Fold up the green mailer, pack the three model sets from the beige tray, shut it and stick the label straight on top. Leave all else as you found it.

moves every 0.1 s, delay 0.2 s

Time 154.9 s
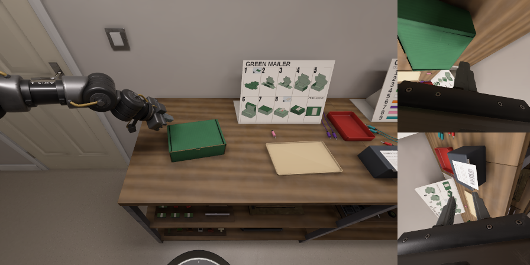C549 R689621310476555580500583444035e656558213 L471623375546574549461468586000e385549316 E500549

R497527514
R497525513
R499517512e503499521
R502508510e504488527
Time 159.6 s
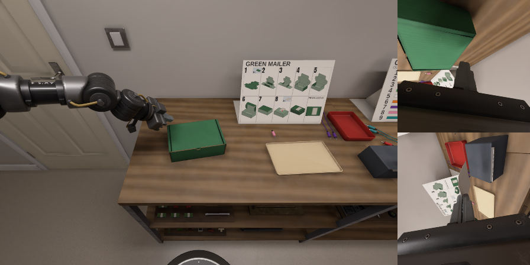C549 R686604316475554580500583444000e657546216 L471623375546574549461468586000e385549316 E500549

R460494536500499500500
R457499537
R457501537500499500500
R457500537500498500500
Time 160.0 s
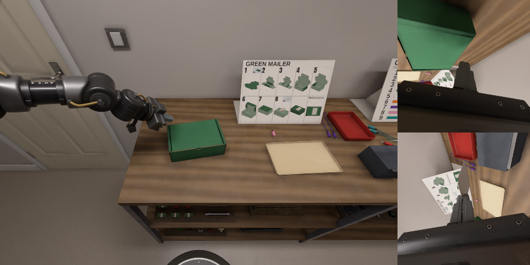C549 R674600328474554580501583444000e657545218 L471623375546574549461468586000e385549316 E500549

R457500536
R456500536500499500500
R457500536501499500500
R456499536
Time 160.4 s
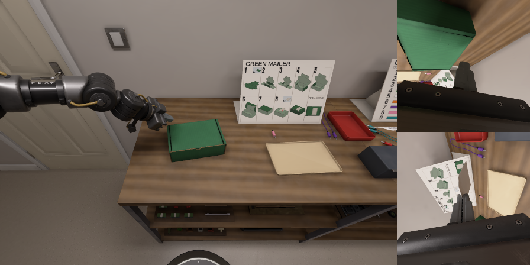C549 R655600343473555579502583444000e658548227 L471623375546574549461468586000e385549316 E500549

R456500535500499500500
R453500532500498500500
R450500527
R448500519500499500500
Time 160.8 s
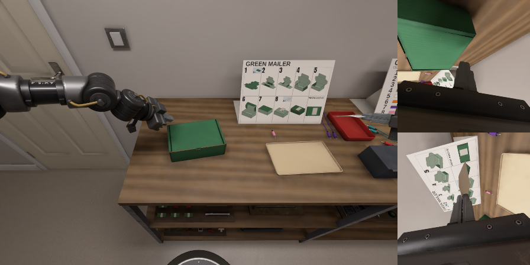C549 R637600358472554579503583444000e658553241 L471623375546574549461468586000e385549316 E500549

R445501514500499500500
R445500510500499500500
R444501509500499500500
R445500509500499500500e490506533
